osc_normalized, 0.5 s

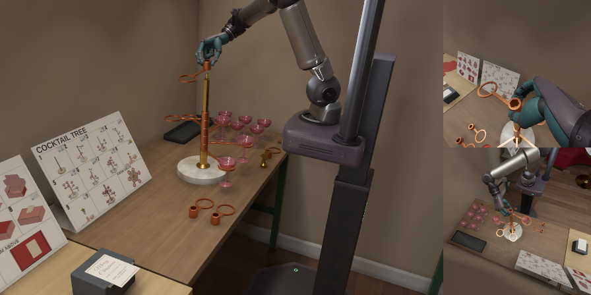R 506 7 472, -15 58 -80, 97 26 1, 24, tips 16 27 124, 24 64 126, 6 67 124, -10 43 56, -22 42 51. Base. Camera -151 1326 775, 37 -84 -41, -90 -42 6

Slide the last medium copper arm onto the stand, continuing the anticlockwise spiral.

[0.002, -0.003, -0.046, 0.121, 0.031, 0.064, 0.81, 0.000, 0.000, 0.000, 0.000, 0.000, 0.000, 0.000, 0.000, 0.000, 0.000, 0.000, 0.000, 0.000, 0.000, 0.000, 0.000, 0.000, 0.000]
